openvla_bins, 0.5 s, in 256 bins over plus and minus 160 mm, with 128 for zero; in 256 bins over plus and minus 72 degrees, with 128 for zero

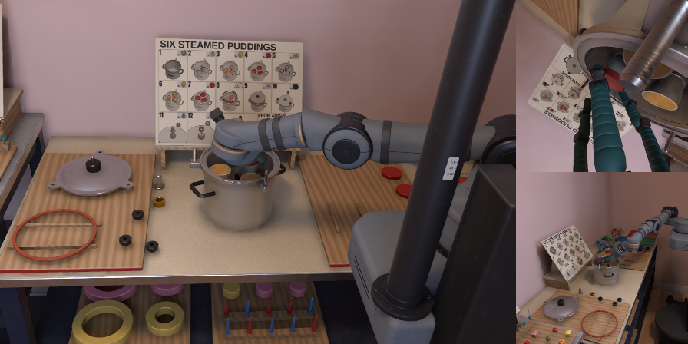R -24 -61 1398, 10 1 100, -14 99 0, 70. Base. Camera 864, 7 -84 -54

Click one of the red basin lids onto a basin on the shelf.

128 132 130 128 128 128 133 128 128 128
